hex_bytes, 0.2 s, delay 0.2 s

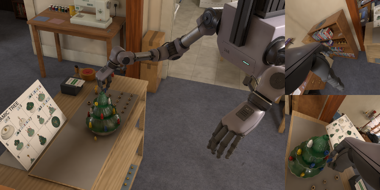R -182 991 1371, 0 100 1, -84 0 -54, 1, tips 15 34 124, 21 56 126, 5 45 63, -12 43 56, -28 40 51. L 274 617 610, 0 100 0, 88 0 48, 96, tips 15 12 123, 26 -105 124, 5 -106 125, -16 -106 122, -40 -102 103. Base. Camera 2083, 2 60 80, 100 -4 0

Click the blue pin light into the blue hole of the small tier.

81F8677E47FE7FF7C4FFF800800800800800800800800800800800800800800800800800800800800800000800800800800800800800800800800800800800800800800800800
